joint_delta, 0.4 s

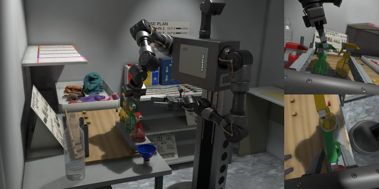R joints 114 -17 -133 80 -74 39 100, 496 -71 222, -13 -43 -89, -96 28 0, 42. L joints 1 11 -78 130 53 -16 -21, 371 -36 222, 88 -47 9, -47 -88 0, 86. Torso joints 805. Base. Camera 1287 1106 695, -56 -77 -29, -81 58 2

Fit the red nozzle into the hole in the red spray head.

R525490504483488530468500 B500500500
